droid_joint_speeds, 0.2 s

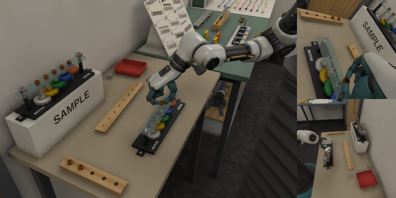R joints -17 30 119 18 -64 18, 370 -338 88, -1 0 -100, 100 -4 -1, 3, tips 18 33 106, 18 59 108, 7 45 63, -10 43 56, -22 42 51. Torso joints 446. Base. Camera 605 302 608, -23 -77 -59, -96 28 0

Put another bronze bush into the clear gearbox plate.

[-0.02, 0.00, -0.03, 0.00, 0.05, -0.01, 0.99, 0.000, 0.000, 0.000, 0.000, 0.000, 0.000, 0.000, 0.000, 0.000, 0.000, 0.000, 0.000, 0.000, 0.000, 0.000, 0.000, 0.000, 0.000, 0.00]
